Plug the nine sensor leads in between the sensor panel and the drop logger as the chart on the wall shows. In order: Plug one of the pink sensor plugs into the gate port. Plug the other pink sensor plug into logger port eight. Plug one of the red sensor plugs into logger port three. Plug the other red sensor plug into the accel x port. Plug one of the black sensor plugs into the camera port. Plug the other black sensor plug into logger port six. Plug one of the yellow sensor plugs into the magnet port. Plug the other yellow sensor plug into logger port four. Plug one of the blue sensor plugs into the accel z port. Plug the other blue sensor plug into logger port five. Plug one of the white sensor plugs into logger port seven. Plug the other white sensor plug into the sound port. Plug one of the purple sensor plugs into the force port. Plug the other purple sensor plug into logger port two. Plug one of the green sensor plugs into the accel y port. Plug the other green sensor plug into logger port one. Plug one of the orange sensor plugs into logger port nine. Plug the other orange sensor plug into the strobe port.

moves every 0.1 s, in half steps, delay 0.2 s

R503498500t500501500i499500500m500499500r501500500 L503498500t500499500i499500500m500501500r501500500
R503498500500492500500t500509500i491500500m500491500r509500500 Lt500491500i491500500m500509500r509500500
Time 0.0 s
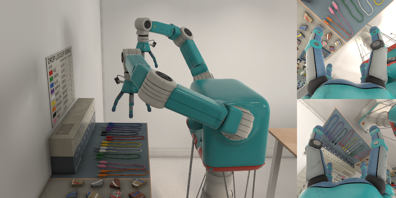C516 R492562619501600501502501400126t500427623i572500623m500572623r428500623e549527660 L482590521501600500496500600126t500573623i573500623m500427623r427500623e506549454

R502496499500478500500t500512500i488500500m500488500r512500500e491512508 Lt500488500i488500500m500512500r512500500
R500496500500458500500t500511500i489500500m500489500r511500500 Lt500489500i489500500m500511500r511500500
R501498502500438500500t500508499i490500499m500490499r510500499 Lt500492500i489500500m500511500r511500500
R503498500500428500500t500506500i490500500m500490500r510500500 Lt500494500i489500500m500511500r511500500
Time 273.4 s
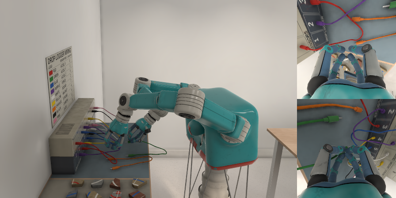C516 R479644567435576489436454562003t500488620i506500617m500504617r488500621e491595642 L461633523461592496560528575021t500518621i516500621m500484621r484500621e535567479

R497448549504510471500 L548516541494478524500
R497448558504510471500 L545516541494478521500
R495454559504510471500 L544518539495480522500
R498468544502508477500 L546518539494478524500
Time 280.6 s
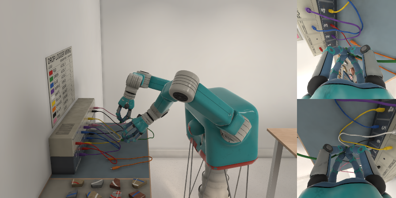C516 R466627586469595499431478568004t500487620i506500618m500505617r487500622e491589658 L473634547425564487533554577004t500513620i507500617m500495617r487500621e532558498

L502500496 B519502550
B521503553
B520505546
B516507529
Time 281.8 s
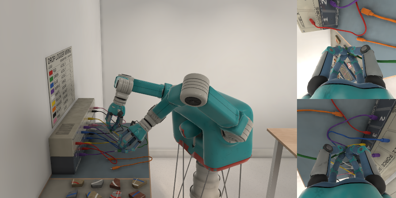C516 R457627559470595493418478553004t500487620i506500618m500505617r487500622e467589634 L472635521429564471516554582004t500513620i507500617m500495617r487500621e540558486

hold
hold
B500500500
hold
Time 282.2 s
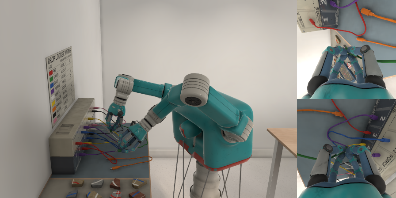C516 R457627559470595493418478553004t500487620i506500618m500505617r487500622e467589634 L472635522429564471516554582004t500513620i507500617m500495617r487500621e540558486

hold
hold
hold
hold
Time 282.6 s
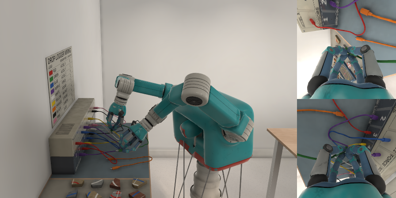C516 R457627559470595493418478553004t500487620i506500618m500505617r487500622e467589634 L472635522429564471516554582004t500513620i507500617m500495617r487500621e541558486

hold
hold
hold
R498494501500502506500 L498480486508504501500
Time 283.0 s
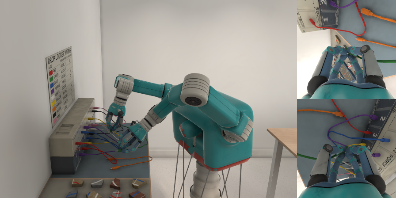C516 R457627559470595493418478553004t500487620i506500618m500505617r487500622e467589634 L472635522429564471516554582004t500513620i507500617m500495617r487500621e540558486

R494492502499506514500 L495462470518508503500
R492490499497510521500 L490452461525512505500
R487490500495512528500 L482452463529514504500
R483490501496512532500 L474466470529514504500
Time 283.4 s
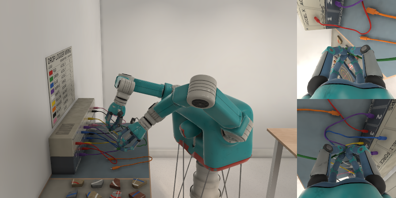C516 R455626559461592493423471556004t500487620i506500618m500505617r487500622e467588634 L470628516427566483520544587004t500513620i507500617m500495617r487500621e549558475

R482488500496514532500 L469482476525514505500
R482488500496514532500 L462492477524512503500e512524471
R483488501496514532500 L457496477525512502500e505524478
R486490502496512529500 L453498479527514504500e497526481
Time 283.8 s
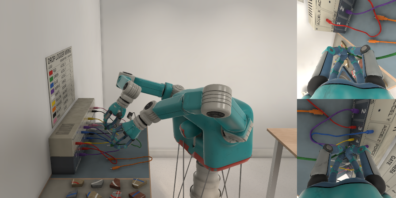C516 R451624559442581495436458564004t500487620i506500618m500505617r487500622e468586633 L464624511424565502527529592004t500513620i507500617m500495617r487500621e555562466

R488492502497508521500 L450500482528514505500
R494494502499504511500 L451506486531514505500
L454514489532516504500t500488493i488500492m500510493r521500486
L455524491528514505500t500490494i491500494m500508495r518500488
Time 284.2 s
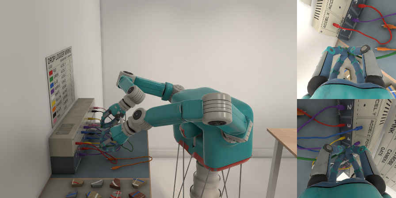C516 R447622559427568498450448569004t500487620i506500618m500505617r487500622e468584631 L452625507424560526537507593004t500513620i507500617m500495617r487500621e553569462

L458534497524512506500
L471544509515508503500
L483552520507504502500
L487550532
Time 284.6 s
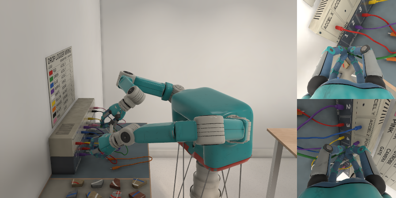C516 R447622559427568498450448569004t500487620i506500618m500505617r487500622e468584631 L443632506425552542544492589004t500513620i507500617m500495617r487500621e549583457

L490550535
L487540532
L486530527
L486520520
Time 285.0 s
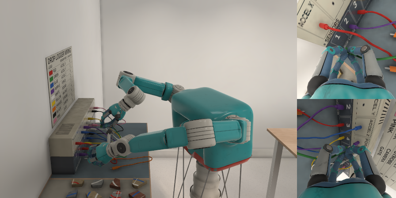C516 R447622559427568498450448569004t500487620i506500618m500505617r487500622e468584631 L440644514426551543545491589004t500513620i507500617m500495617r487500621e540588463

L486510514t500488494i489500494m500509494r520500488
L492506506
hold
hold
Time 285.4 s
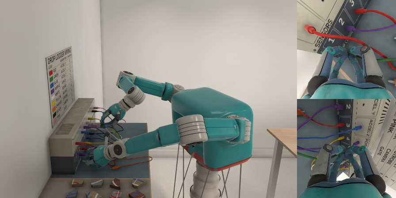C516 R447622559427568498450448569004t500487620i506500618m500505617r487500622e468584631 L437648517426551543545491589004t500513620i507500617m500495617r487500621e536588467

hold
L501496502
hold
L501498504
L492498509498504501500
Re500500500 L483496504500506503500e502582472
L477498491500504503500e499584480
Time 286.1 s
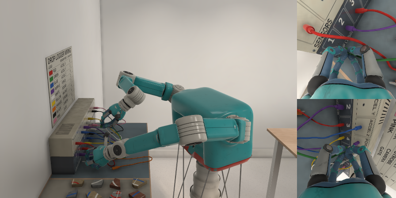C516 R447622559427568498450448569004t500487620i506500618m500505617r487500622e468584631 L436648518426551544546491588004t500513621i506500618m500495617r487500621e535591467

L476494494500504503500e496556495
L482494500
L487498500
L493500501
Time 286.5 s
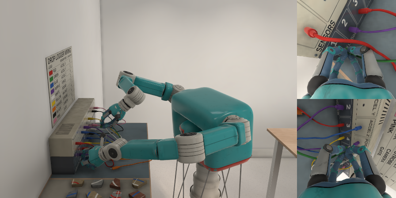C516 R447622559427568498450448569004t500487620i506500618m500505617r487500622e469584631 L431648517427550546549492587004t500513621i506500618m500495617r487500621e535604465

L496496501
Lt500484491i484500489m500514490r525500483
Lt500481488i480500485m500518486r529500478
Lt500478485i477500481m500522482r533500474
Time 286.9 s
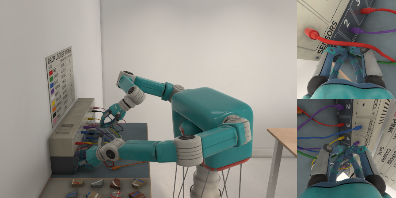C516 R447622559427568498450448569004t500487620i506500618m500505617r487500622e469584631 L430648517427550546549492587004t500513621i506500618m500495617r487500621e534605465

Rt500512493r519499489 Lt500476482i474500477m500525478r536500469
Rr519499489 Lt500474479i471500472m500527473r538500463
Rr519499488 Lt500474478i470500470m500528471r539500460
Rt500511494r520500487
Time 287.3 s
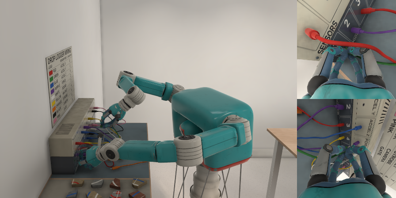C516 R447622559427568498450448569004t500488620i506500618m500505617r487500622e469584631 L430648517427550546549492587001t500511620i506500617m500496617r487500621e534605465

L494496500
L490498501500498503500
L484500500501496504500
L482500500501496504500
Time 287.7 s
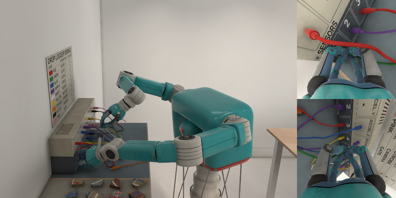C516 R447622559427568498450448569003t500488620i506500618m500505617r487500622e469584631 L430648517427550546549492587000t500510620i506500617m500497616r487500621e534606465

L479500500501496504500
R497500500 L476500499
L479500500498496504500
hold
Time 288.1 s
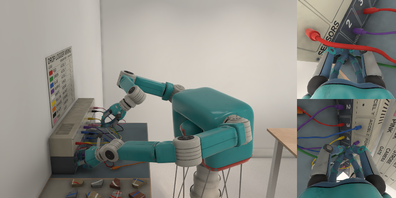C516 R448622559427568498450448569003t500488620i506500618m500505617r487500622e469584631 L428648518425548545548492587000t500510619i506500617m500497616r487500621e533607466

hold
hold
hold
hold
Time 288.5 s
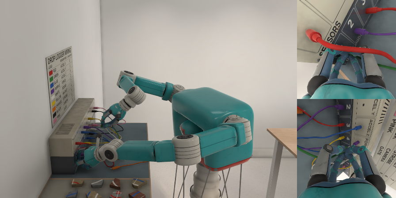C516 R447622559427568498450448569003t500488620i506500618m500505617r487500622e469584631 L427648517424548544547493588000t500510619i506500617m500497616r487500621e532606467

L494498500t500480485i476500479m500522480r533500473
L500498500t500493496i490500494m500509494r513500493
L501498502t500501500i501500500m500499500r499500500
L501498502500500500500t500502500i502500500m500498500r498500500
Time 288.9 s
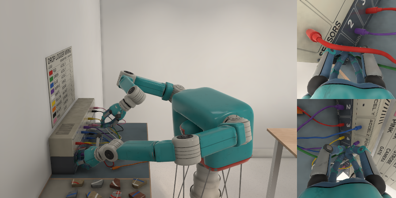C516 R447622559427568498450448569003t500488620i506500618m500505617r487500622e469584631 L427648517424547544547494588000t500510619i506500617m500497616r487500621e533605467

Lt500503500i502500500m500497500r498500500
L503498500t500504500i502500500m500497500r497500500
L516490491t500510502i509500502m500489503r493500500
L528480484t500512503i511500504m500486505r491500501
